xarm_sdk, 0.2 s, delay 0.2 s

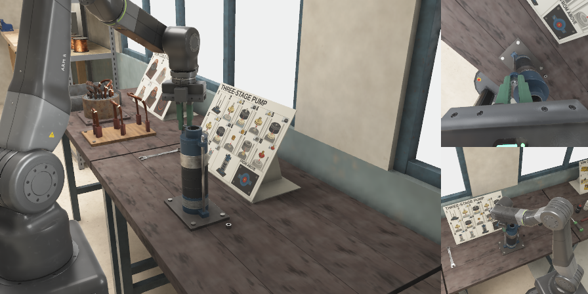R 494 205 244, 0 0 -100, 78 -63 0, 12. Base. Camera 32 -768 606, 47 80 -37, 86 -51 0
arm.set_servo_cartesian([493.6, 204.7, 243.7, 179.8, 0.2, 50.9])
arm.set_gripper_position(93)
base.move(0.0, 0.0, 0.0)

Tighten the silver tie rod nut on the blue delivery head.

arm.set_servo_cartesian([492.9, 204.8, 243.9, 179.7, 0.2, 1.5])
arm.set_gripper_position(0)
base.move(0.0, -0.1, 0.0)
